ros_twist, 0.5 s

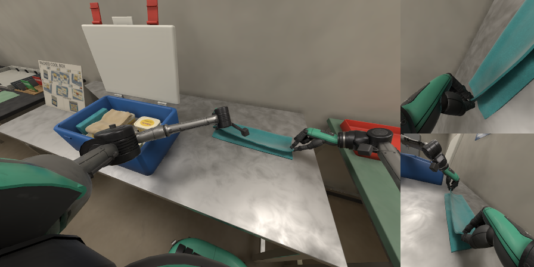R 596 -212 873, -10 47 -88, 54 77 34, 0, tips 14 39 125, 17 52 126, 7 45 63, -10 43 56, -22 42 51. L 626 134 875, 19 37 -91, -98 14 -14, 0, tips 18 -36 126, 22 -50 125, 4 -49 125, -12 -47 122, -28 -49 109. Base. Head 20 40. Camera 120 29 1333, 66 26 -71, 34 -94 -3

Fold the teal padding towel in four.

right_twist: {linear: {x: -0.014, y: 0.001, z: -0.043}, angular: {x: -0.07, y: -0.04, z: 0.14}}
right_gripper: {position: 0.000}
right_thumb: {thumb_x: 0.000, thumb_y: 0.000, thumb_z: 0.000}
right_index: {index_x: 0.000, index_y: 0.000, index_z: 0.000}
right_middle: {middle_x: 0.000, middle_y: 0.000, middle_z: 0.000}
right_ring: {ring_x: 0.000, ring_y: 0.000, ring_z: 0.000}
right_little: {little_x: 0.000, little_y: 0.000, little_z: 0.000}
left_twist: {linear: {x: -0.015, y: 0.002, z: -0.049}, angular: {x: 0.01, y: 0.04, z: 0.02}}
left_gripper: {position: 0.000}
left_thumb: {thumb_x: 0.000, thumb_y: 0.000, thumb_z: 0.000}
left_index: {index_x: 0.000, index_y: 0.000, index_z: 0.000}
left_middle: {middle_x: 0.000, middle_y: 0.000, middle_z: 0.000}
left_ring: {ring_x: 0.000, ring_y: 0.000, ring_z: 0.000}
left_little: {little_x: 0.000, little_y: 0.000, little_z: 0.000}
cmd_vel: {linear: {x: 0.000, y: 0.000}, angular: {z: 0.000}}
head: {pan: 0.00, tilt: 0.00}
